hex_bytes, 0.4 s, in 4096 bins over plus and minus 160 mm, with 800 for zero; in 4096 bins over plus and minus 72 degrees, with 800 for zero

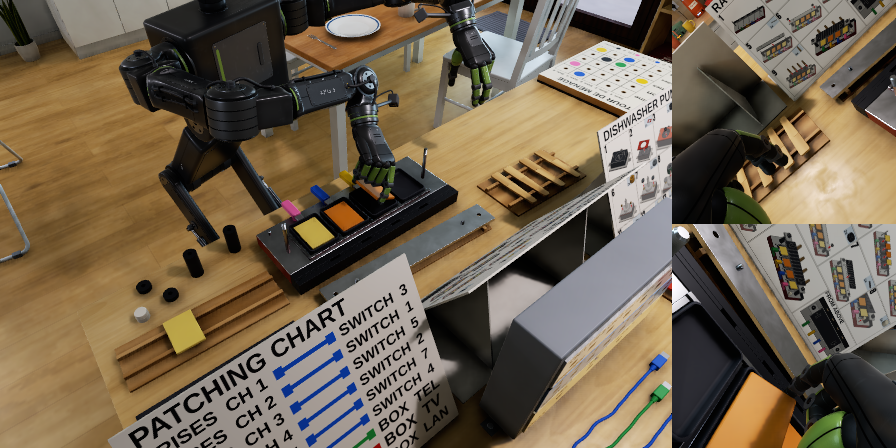R 40 684 781, -29 93 -22, 59 -1 -81, 50, tips 15 2 125, 16 90 126, 6 45 62, -10 42 56, -22 42 51. L 283 593 1022, 0 100 0, -44 0 90, 88, tips 15 5 124, 24 -98 125, 6 -99 125, -10 -40 66, -21 -39 59. Base. Camera 767, -3 71 70, 100 5 0

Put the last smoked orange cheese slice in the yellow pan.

7EC7FE80A7F97F3803A3C800800800800800800800800800800800800800800800800800800800800800152800800800800800800800800800800800800800800800800800800
